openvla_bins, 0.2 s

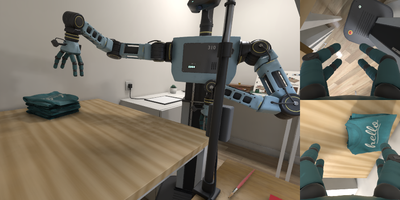R -388 -144 784, -25 93 29, -88 -34 34, 112, tips 19 -66 131, 19 66 131, -19 66 131, -19 -66 131. L 283 152 816, -3 98 21, -2 -21 98, 35, tips 19 26 131, 19 -26 131, -19 -25 131, -19 25 131. Base. Camera 1114, 4 -98 -21

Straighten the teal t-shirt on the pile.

153 131 122 130 128 133 255 128 128 128 128 128 128 128 128 128 128 128 128 128 128 128 128 128 128 79 128 128 128 128 128 128 128 128 128 128 128 128 128 128 128
